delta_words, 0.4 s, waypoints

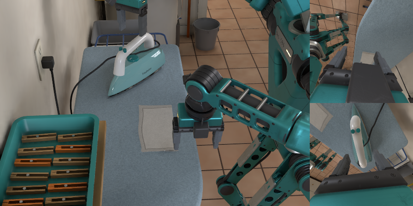R -82 678 1297, 0 100 0, -85 0 52, 71. L 91 711 772, -2 98 22, -100 -1 -5, 84. Camera 1743, -1 61 79, 100 1 0

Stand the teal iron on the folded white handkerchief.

R down 84 near 7 cw 1 close 12 L right 0 tipaway 0
